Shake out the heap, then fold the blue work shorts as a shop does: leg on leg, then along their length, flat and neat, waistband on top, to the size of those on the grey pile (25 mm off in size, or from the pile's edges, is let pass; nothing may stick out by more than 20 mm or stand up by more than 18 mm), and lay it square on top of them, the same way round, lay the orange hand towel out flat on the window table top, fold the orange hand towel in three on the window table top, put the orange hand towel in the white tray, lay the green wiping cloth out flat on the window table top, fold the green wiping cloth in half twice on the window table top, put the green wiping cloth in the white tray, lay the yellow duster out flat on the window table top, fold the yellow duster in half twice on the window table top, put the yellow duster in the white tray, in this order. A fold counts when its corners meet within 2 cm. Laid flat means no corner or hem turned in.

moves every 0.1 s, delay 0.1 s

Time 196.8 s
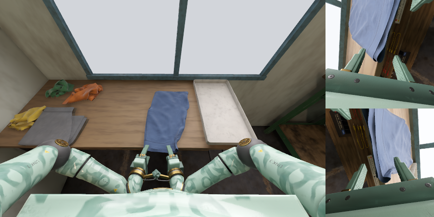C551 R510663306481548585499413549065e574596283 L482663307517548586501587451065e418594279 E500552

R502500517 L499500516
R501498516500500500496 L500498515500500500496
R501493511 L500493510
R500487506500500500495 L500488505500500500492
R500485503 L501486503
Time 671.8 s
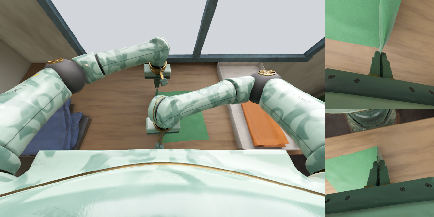C563 R502625284494600496401493492003e576570304 L496626346495600504400495493002e437563307 E500564

R520486501499500501500 L520483502502501502500
R520487500499499501500 L520485501
R520489500498499501500 L520489500501500502500
R521494500498500502500 L520494501501500502500
R521498501499500502500 L520500501501500503500
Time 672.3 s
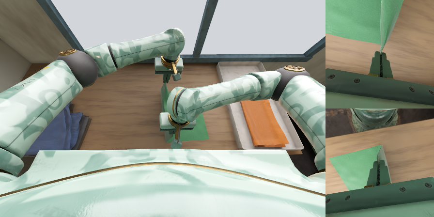C563 R513618285492599493401491492003e588565303 L507618347492600506401492493002e448558309 E500564

R521502501499500503500 L520504500501500503500
R522504501499500503500 L521505500501500503500
R522505501499500503500 L522505500501500503500
R521505501500500503500 L522504501501500503500
R516503501500500502500 L517503501501500502500
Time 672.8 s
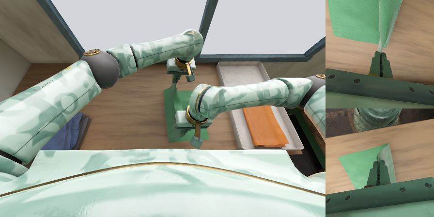C563 R525619286486599491401486492003e604565294 L518620347486599506401486493002e465557306 E500564

R511502501499500502500 L511502500501500502500
R505501501 L505501500
hold
hold
hold
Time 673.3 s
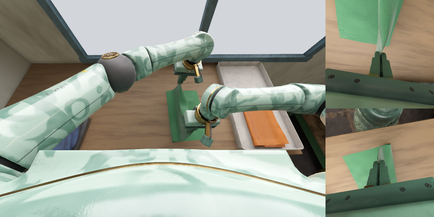C563 R530620286483598490402483492003e611565289 L523621348483598507402484493002e474556303 E500564

hold
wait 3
R499500499
R498500499 L498500499 B500499500
R497500499 L496500499 B500498499
R496499499 L495500500 B500496499
